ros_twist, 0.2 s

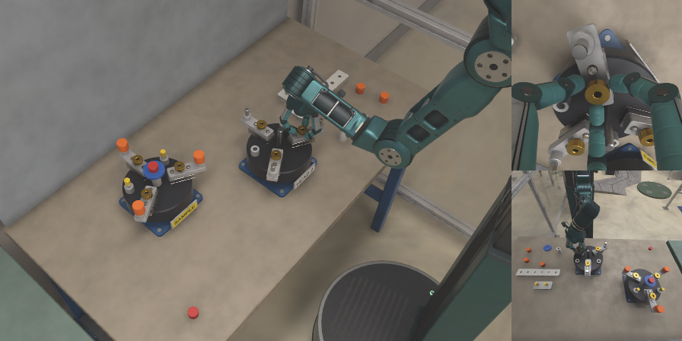R 457 -91 135, 0 0 -100, -9 100 0, 32, tips 0 -24 152, 21 12 152, -21 12 152. Camera 120 824 1221, 28 -53 -80, -88 -48 1

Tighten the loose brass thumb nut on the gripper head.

twist: {linear: {x: -0.002, y: 0.002, z: 0.003}, angular: {x: 0.00, y: 0.01, z: 1.52}}
gripper: {position: 0.032}
thumb: {thumb_x: 0.000, thumb_y: 0.000, thumb_z: 0.000}
index: {index_x: 0.000, index_y: 0.000, index_z: 0.000}
middle: {middle_x: 0.000, middle_y: 0.000, middle_z: 0.000}
